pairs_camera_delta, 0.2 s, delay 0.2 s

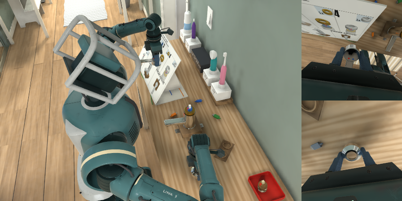R 197 298 1123, 8 70 71, 21 69 -70, 54. L 25 -196 1307, 8 69 72, 22 69 -69, 44. Base. Camera 1062, -9 -70 -71

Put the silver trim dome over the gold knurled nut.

R: position x=-4 y=-42 z=-35 grip=-10 | L: position x=+0 y=+0 z=+0 grip=-10 | base forward=+0 left=+0 turn_left=+0.0
